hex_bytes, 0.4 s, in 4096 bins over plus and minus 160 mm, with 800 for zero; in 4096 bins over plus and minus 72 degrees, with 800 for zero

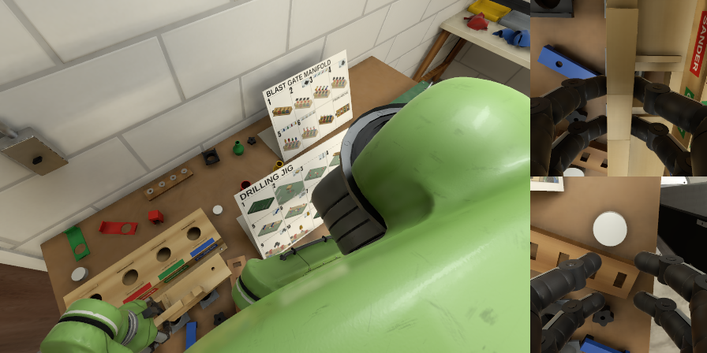R -6 681 36, 0 100 0, 61 0 -79, 25, tips 19 -20 147, 18 20 147, -18 20 147, -18 -20 147. L -259 659 -27, 1 100 0, -61 0 79, 11, tips 18 13 146, 18 -14 146, -18 -13 146, -18 14 146. Base. Camera 811, 0 86 50, 100 0 0

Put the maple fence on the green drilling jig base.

80A8047FE800800800CE08008008008008008008008008008008008007F77FB7FC8017FF800FF48008008008008008008008008008008008005F856A805
